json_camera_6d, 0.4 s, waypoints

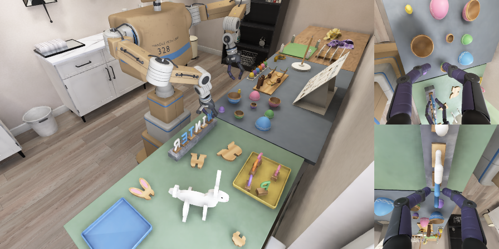R 131 -55 1115, 24 53 82, -77 -41 49, 23, tips 0 -20 146, 0 19 147. L 306 -292 1206, 28 85 45, 71 13 -69, 23, tips 0 20 146, 0 -20 146. Base. Camera 1547, -2 -75 -66
{"right": {"position": [0.131, -0.055, 1.115], "rotation": [-0.596, 0.744, -0.302, -0.765, -0.413, 0.493], "gripper": 0.023, "thumb": [0.000, -0.020, 0.146], "index": [0.000, 0.019, 0.147]}, "left": {"position": [0.306, -0.292, 1.206], "rotation": [0.646, -0.516, 0.563, 0.709, 0.133, -0.692], "gripper": 0.023, "thumb": [0.000, 0.020, 0.146], "index": [0.000, -0.020, 0.146]}, "base": [0.000, 0.000, 0.000]}

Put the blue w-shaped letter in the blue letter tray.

{"right": {"position": [0.131, -0.055, 1.115], "rotation": [-0.597, 0.744, -0.301, -0.764, -0.412, 0.496], "gripper": 0.013, "thumb": [0.000, -0.015, 0.146], "index": [0.000, 0.014, 0.147]}, "left": {"position": [0.307, -0.292, 1.206], "rotation": [0.646, -0.517, 0.562, 0.709, 0.133, -0.692], "gripper": 0.023, "thumb": [0.000, 0.020, 0.146], "index": [0.000, -0.020, 0.147]}, "base": [0.000, 0.000, 0.000]}
